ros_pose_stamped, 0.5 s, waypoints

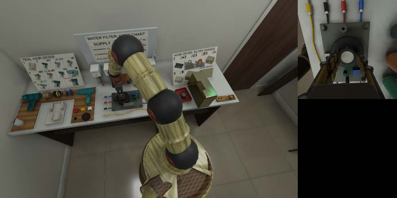R 647 43 90, 0 0 -100, 92 -39 0, 51. Head -32 59. Camera 38 157 990, 44 -27 -86, -52 -85 0
pose: {position: {x: 0.6469, y: 0.0426, z: 0.0896}, orientation: {x: -0.833, y: -0.554, z: 0.001, w: 0.002}}
gripper: {position: 0.0507}
head: {pan: -0.551, tilt: 1.028}

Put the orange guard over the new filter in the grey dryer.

pose: {position: {x: 0.6472, y: 0.0417, z: 0.0888}, orientation: {x: -0.833, y: -0.554, z: 0.001, w: 0.000}}
gripper: {position: 0.0719}
